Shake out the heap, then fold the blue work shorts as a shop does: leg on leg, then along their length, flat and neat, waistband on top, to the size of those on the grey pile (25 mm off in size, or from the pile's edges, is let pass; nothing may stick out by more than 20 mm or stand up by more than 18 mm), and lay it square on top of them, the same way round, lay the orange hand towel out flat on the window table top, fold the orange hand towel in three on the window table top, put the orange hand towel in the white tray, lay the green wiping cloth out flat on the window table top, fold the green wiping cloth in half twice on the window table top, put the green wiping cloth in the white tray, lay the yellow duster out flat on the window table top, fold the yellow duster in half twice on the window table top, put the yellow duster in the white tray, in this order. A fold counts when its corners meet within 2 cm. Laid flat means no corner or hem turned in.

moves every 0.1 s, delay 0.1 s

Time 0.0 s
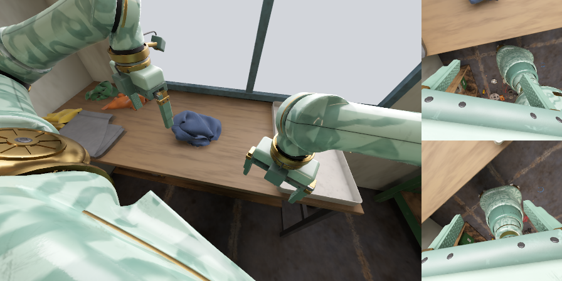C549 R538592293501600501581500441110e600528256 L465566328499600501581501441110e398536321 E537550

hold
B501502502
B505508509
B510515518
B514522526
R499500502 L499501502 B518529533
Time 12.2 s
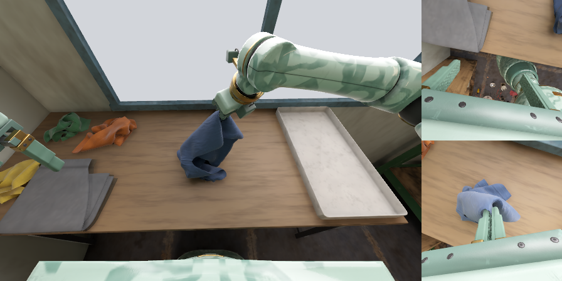C551 R512577337474588541583498556003e596538304 L415566286499600500600501501110e365536241 E500552

R495455508514503509500
R495456509514503509500
R494455509514503509500
R493453507514503509500
R493452506514503509500
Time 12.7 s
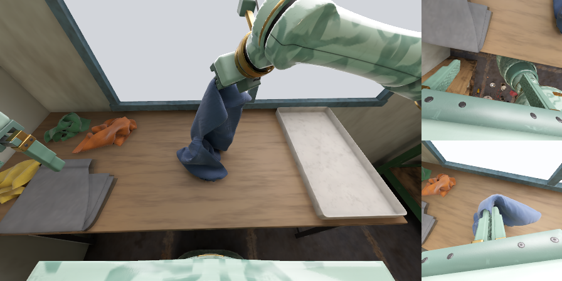C551 R508553342464569563586498551003e597532303 L415566286499600500600501501110e365536241 E500552

R494452505515503509500
R495451505515503508500
R496449505514503507500
R497447504513502507500
R499447504513502506500
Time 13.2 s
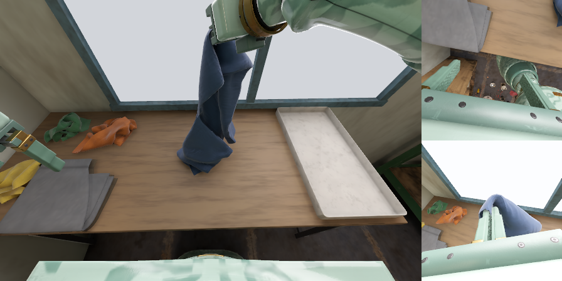C551 R505527345460546579589499546003e596524302 L415566286499600500600501501110e365536241 E500552

R501448504512502506500
R501448504512502506500
R500447504513502506500
R499446504513502506500
R499445504512502506500
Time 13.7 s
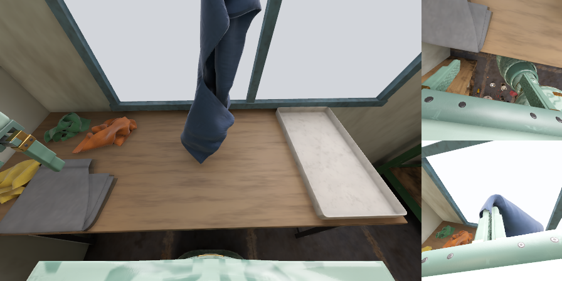C551 R505500348459523588591499542003e594516302 L415566286499600500600501501110e365536241 E500552

R500445504513501505500
R500446505513501505500
R500447505513502506500
R501449504512502506500
R501458502510501505500
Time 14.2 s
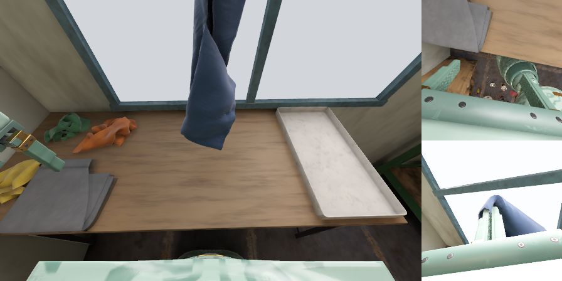C551 R505471351461500592592499539003e588508301 L415566286499600500600501501110e365536241 E500552

R501469500508501503500
R501484499505501502500
hold
R500499499
hold
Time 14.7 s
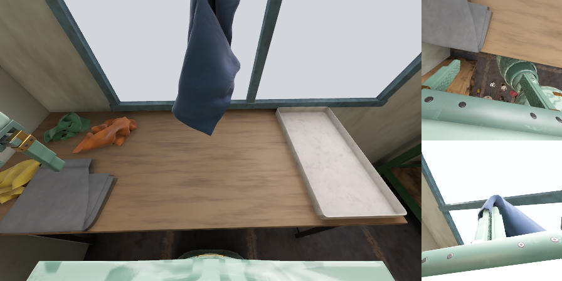C551 R505461351462490592592499538003e585505301 L415566286499600500600501501110e365536241 E500552

hold
hold
hold
hold
E500499
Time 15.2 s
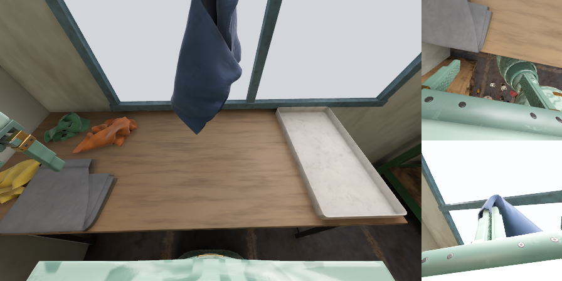C551 R505461351462490592592499538003e585505301 L415566286499600500600501501110e365536241 E500552

E500484
E500458
E500432
E500424
E500439
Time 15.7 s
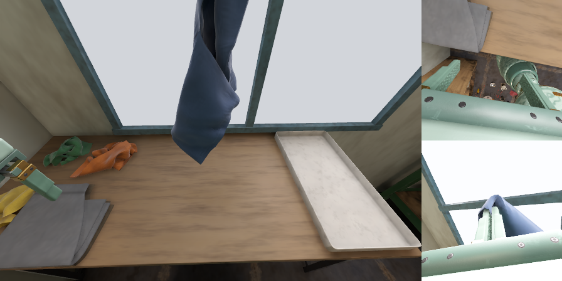C541 R505464349462490592592499538003e585509299 L415569284499600500600501501110e365539238 E500542

hold
hold
hold
hold
hold
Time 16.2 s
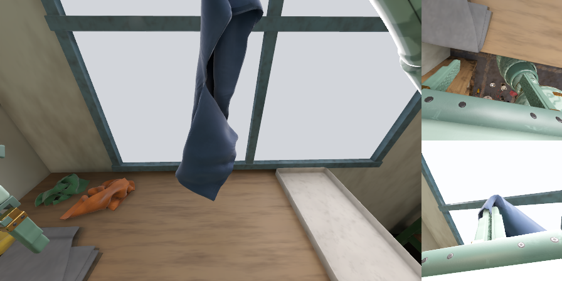C531 R505468347462490592592499538003e585512297 L415573282499600500600501501110e365543236 E500532

hold
hold
hold
hold
hold
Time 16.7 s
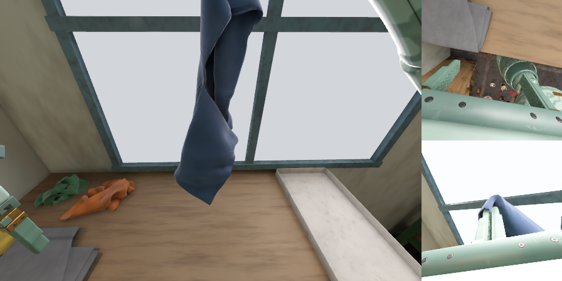C531 R505468347462490592592499538003e585512297 L415573282499600500600501501110e365543236 E500532

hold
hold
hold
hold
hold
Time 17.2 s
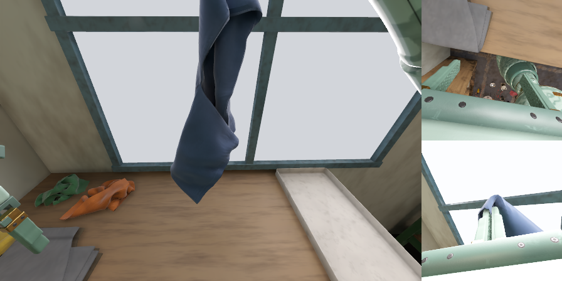C531 R505468347462490592592499538003e585512297 L415573282499600500600501501110e365543236 E500532

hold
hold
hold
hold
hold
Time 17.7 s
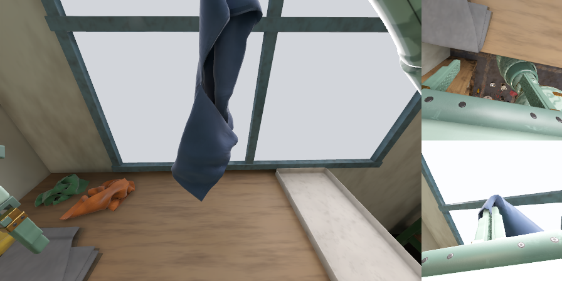C531 R505468347462490592592499538003e585512297 L415573282499600500600501501110e365543236 E500532

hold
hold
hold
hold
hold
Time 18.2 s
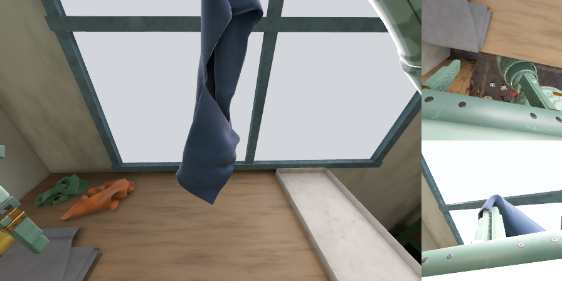C531 R505468347462490592592499538003e585512297 L415573282499600500600501501110e365543236 E500532

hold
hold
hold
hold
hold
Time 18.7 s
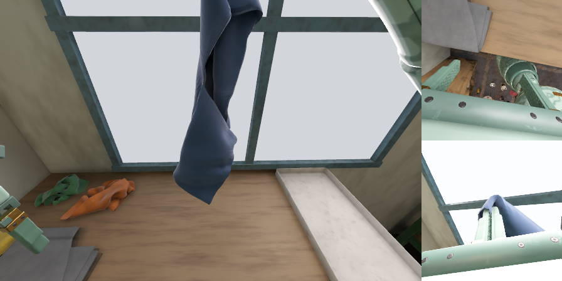C531 R505468347462490592592499538003e585512297 L415573282499600500600501501110e365543236 E500532

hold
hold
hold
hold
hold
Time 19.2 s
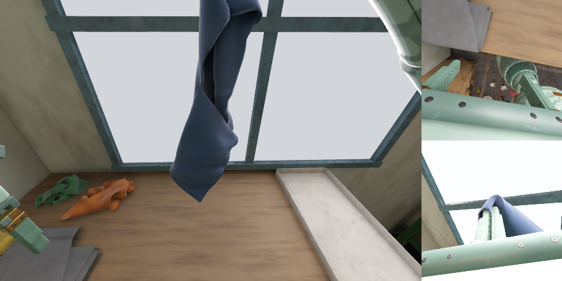C531 R505468347462490592592499538003e585512297 L415573282499600500600501501110e365543236 E500532

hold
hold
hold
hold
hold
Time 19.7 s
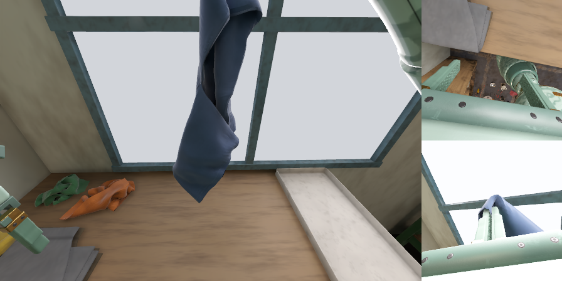C531 R505468347462490592592499538003e585512297 L415573282499600500600501501110e365543236 E500532

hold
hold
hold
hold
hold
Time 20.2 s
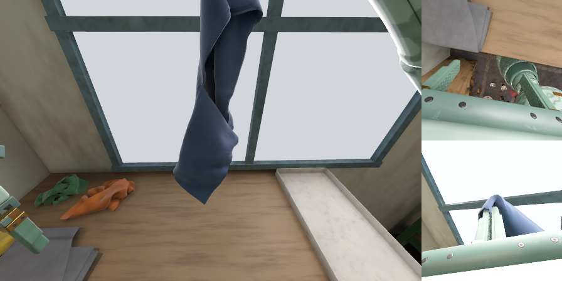C531 R505468347462490592592499538003e585512297 L415573282499600500600501501110e365543236 E500532

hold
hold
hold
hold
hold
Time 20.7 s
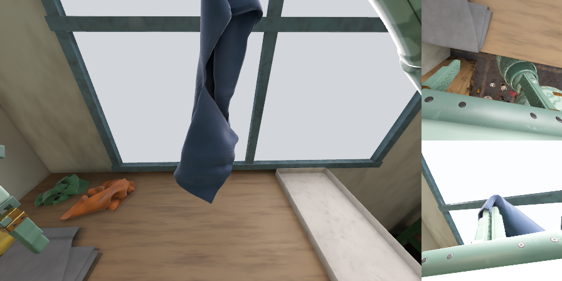C531 R505468347462490592592499538003e585512297 L415573282499600500600501501110e365543236 E500532

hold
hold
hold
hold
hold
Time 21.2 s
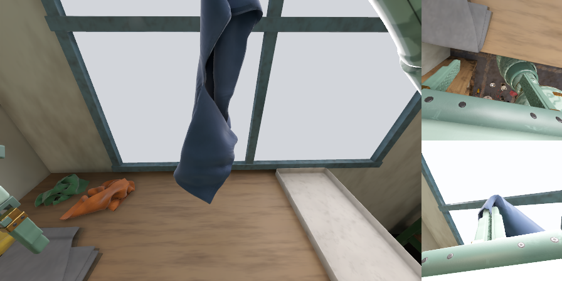C531 R505468347462490592592499538003e585512297 L415573282499600500600501501110e365543236 E500532

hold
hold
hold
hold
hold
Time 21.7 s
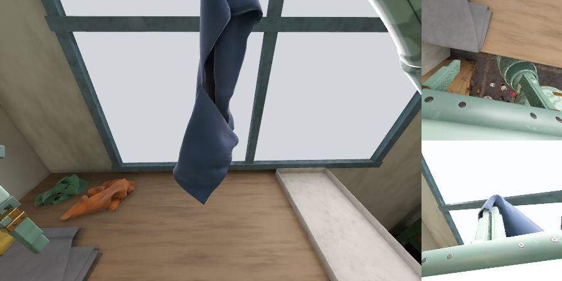C531 R505468347462490592592499538003e585512297 L415573282499600500600501501110e365543236 E500532

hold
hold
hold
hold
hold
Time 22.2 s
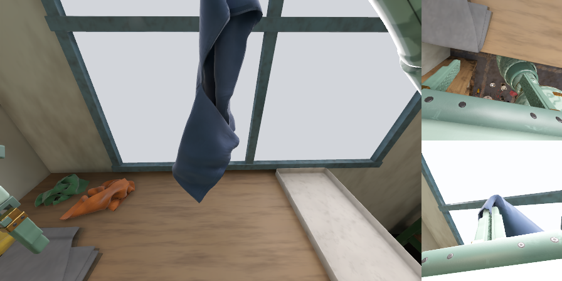C531 R505468347462490592592499538003e585512297 L415573282499600500600501501110e365543236 E500532

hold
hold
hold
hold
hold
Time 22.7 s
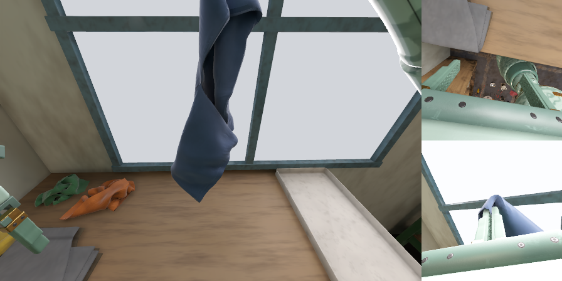C531 R505468347462490592592499538003e585512297 L415573282499600500600501501110e365543236 E500532

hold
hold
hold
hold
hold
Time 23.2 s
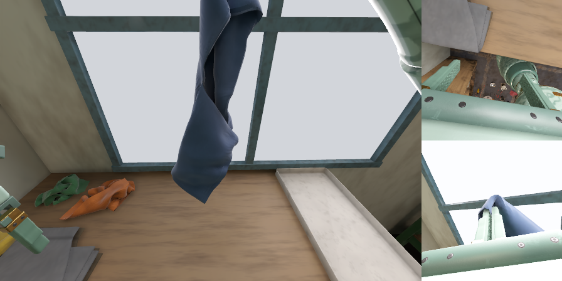C531 R505468347462490592592499538003e585512297 L415573282499600500600501501110e365543236 E500532

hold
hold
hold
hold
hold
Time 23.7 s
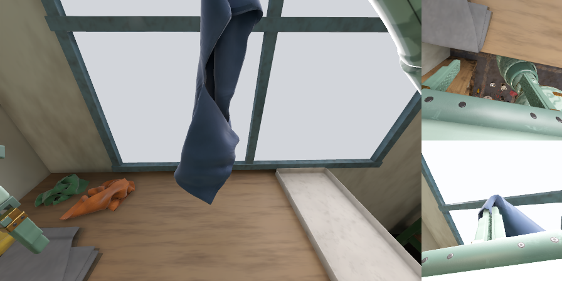C531 R505468347462490592592499538003e585512297 L415573282499600500600501501110e365543236 E500532

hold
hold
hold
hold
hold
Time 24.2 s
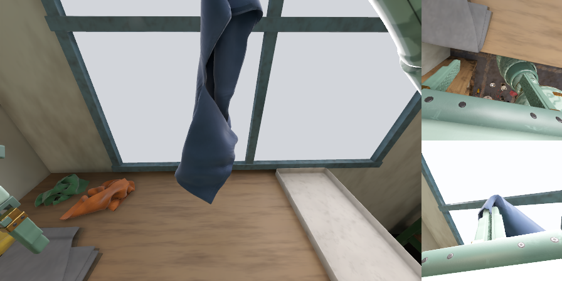C531 R505468347462490592592499538003e585512297 L415573282499600500600501501110e365543236 E500532

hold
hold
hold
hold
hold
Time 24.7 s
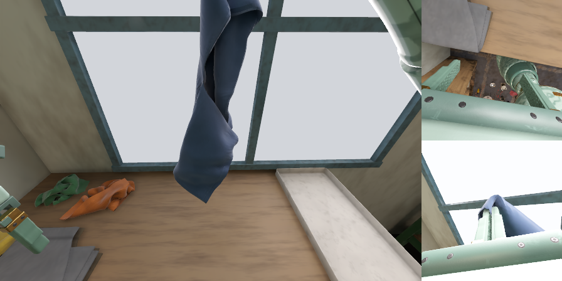C531 R505468347462490592592499538003e585512297 L415573282499600500600501501110e365543236 E500532

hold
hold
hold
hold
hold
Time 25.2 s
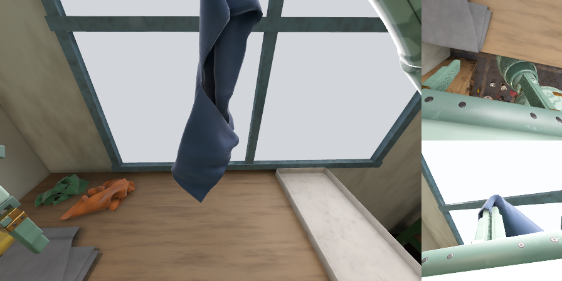C531 R505468347462490592592499538003e585512297 L415573282499600500600501501110e365543236 E500532

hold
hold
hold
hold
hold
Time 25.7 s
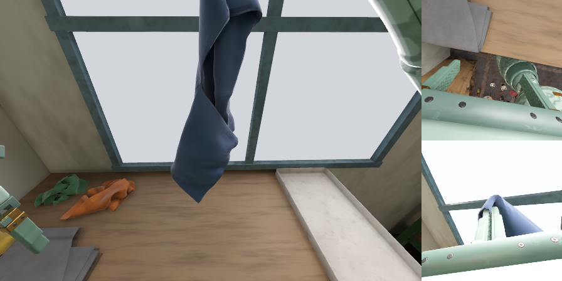C531 R505468347462490592592499538003e585512297 L415573282499600500600501501110e365543236 E500532

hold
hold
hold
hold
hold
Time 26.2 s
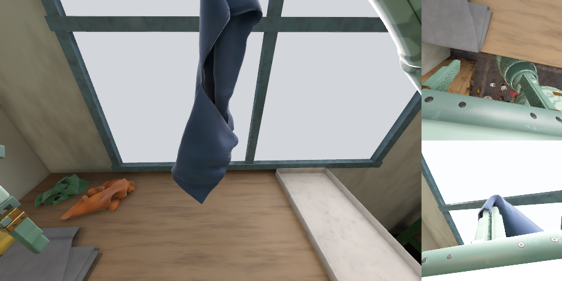C531 R505468347462490592592499538003e585512297 L415573282499600500600501501110e365543236 E500532

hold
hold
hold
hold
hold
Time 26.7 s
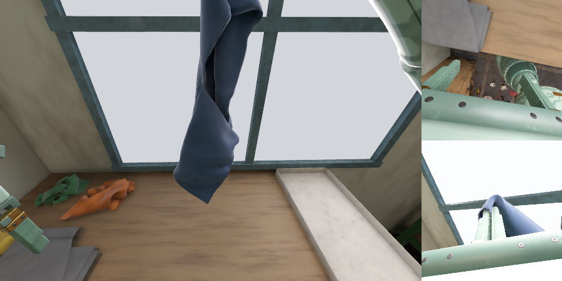C531 R505468347462490592592499538003e585512297 L415573282499600500600501501110e365543236 E500532

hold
R502543500
R504573500e522544508
R505520502
R503453501
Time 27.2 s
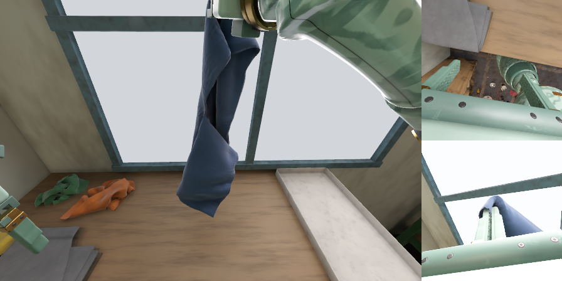C531 R505485347462490592592499538003e590521299 L415572282499600500600501501110e365542236 E500532

R499482496
R498541494e511523504
R501510499
R501452499
R498484495
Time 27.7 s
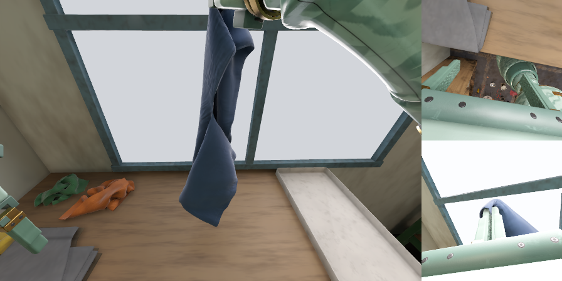C531 R506477347462490592592500538003e589520297 L415572281499600500600501501110e364543235 E500532

R499543495e513526505
R502514502
R502451503
R497445497
R496476494
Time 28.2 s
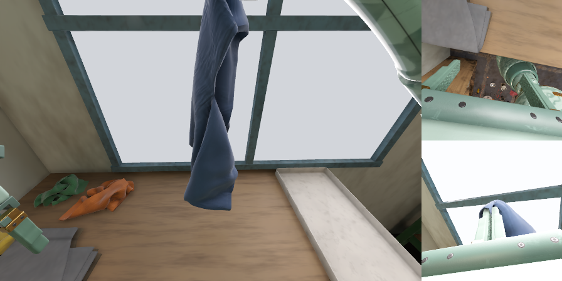C531 R506469347462490592592500538003e587515297 L415573282499600500600501501110e365543236 E500532

hold
hold
hold
hold
hold
